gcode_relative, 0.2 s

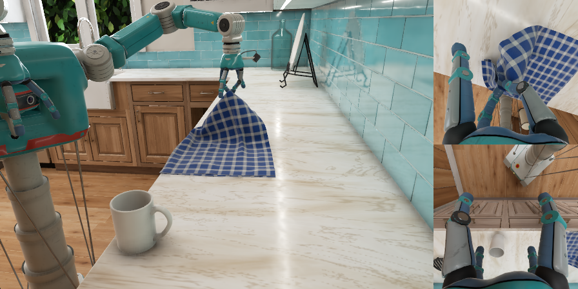R 418 1 233, 0 0 -100, 0 100 0, 126, tips 0 -73 123, 72 0 123, 0 72 123, -72 0 123. L 281 651 179, 0 0 -100, 93 37 0, 0, tips 0 1 122, 82 0 119, 0 -13 121, -75 0 122. Camera 1141 -23 401, -77 53 -36, 58 81 -3

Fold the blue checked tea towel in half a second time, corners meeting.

T2 G91 G1 X31.6 Y-32.0 Z14.0 A0.3 B-0.1 C-7.1 S0.0
